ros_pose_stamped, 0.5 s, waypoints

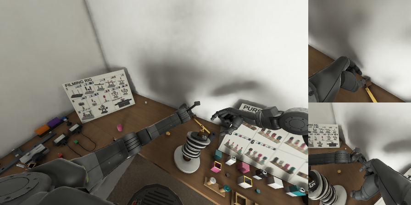R 428 -189 992, -20 50 -84, 93 37 0, 43, tips 15 7 125, 15 86 125, 7 44 74, -10 40 66, -22 39 59. L 633 -104 834, 35 -61 -71, -87 -50 0, 6, tips 15 -32 125, 16 -61 126, 6 -44 74, -10 -40 66, -21 -39 60. Base. Head 15 42. Camera 90 19 1397, 70 20 -69, 26 -97 -1
right_pose: {position: {x: 0.4280, y: -0.1891, z: 0.9923}, orientation: {x: -0.538, y: -0.795, z: -0.159, w: 0.233}}
right_gripper: {position: 0.0434}
right_thumb: {thumb_x: 0.0151, thumb_y: 0.0066, thumb_z: 0.1246}
right_index: {index_x: 0.0148, index_y: 0.0862, index_z: 0.1255}
right_middle: {middle_x: 0.0065, middle_y: 0.0439, middle_z: 0.0739}
right_ring: {ring_x: -0.0099, ring_y: 0.0401, ring_z: 0.0658}
right_little: {little_x: -0.0215, little_y: 0.0391, little_z: 0.0592}
left_pose: {position: {x: 0.6327, y: -0.1042, z: 0.8339}, orientation: {x: 0.801, y: -0.461, z: 0.330, w: 0.192}}
left_gripper: {position: 0.0057}
left_thumb: {thumb_x: 0.0151, thumb_y: -0.0318, thumb_z: 0.1246}
left_index: {index_x: 0.0156, index_y: -0.0614, index_z: 0.1256}
left_middle: {middle_x: 0.0064, middle_y: -0.0436, middle_z: 0.0743}
left_ring: {ring_x: -0.0098, ring_y: -0.0404, ring_z: 0.0664}
left_little: {little_x: -0.0213, little_y: -0.0391, little_z: 0.0599}
base: {forward: 0.0000, left: 0.0000, turn_left: 0.000}
head: {pan: 0.264, tilt: 0.724}

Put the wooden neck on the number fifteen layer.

right_pose: {position: {x: 0.4283, y: -0.1884, z: 0.9922}, orientation: {x: -0.540, y: -0.793, z: -0.161, w: 0.234}}
right_thumb: {thumb_x: 0.0157, thumb_y: 0.0068, thumb_z: 0.1246}
right_index: {index_x: 0.0146, index_y: 0.0865, index_z: 0.1254}
right_middle: {middle_x: 0.0065, middle_y: 0.0439, middle_z: 0.0740}
right_ring: {ring_x: -0.0099, ring_y: 0.0401, ring_z: 0.0659}
right_little: {little_x: -0.0213, little_y: 0.0391, little_z: 0.0593}
left_pose: {position: {x: 0.6391, y: -0.1184, z: 0.8181}, orientation: {x: 0.821, y: -0.420, z: 0.336, w: 0.192}}
left_thumb: {thumb_x: 0.0152, thumb_y: -0.0316, thumb_z: 0.1246}
left_index: {index_x: 0.0158, index_y: -0.0617, index_z: 0.1255}
left_middle: {middle_x: 0.0063, middle_y: -0.0435, middle_z: 0.0734}
left_ring: {ring_x: -0.0099, ring_y: -0.0405, ring_z: 0.0666}
left_little: {little_x: -0.0203, little_y: -0.0388, little_z: 0.0595}
base: {forward: 0.0001, left: -0.0001, turn_left: 0.001}
head: {pan: 0.266, tilt: 0.724}
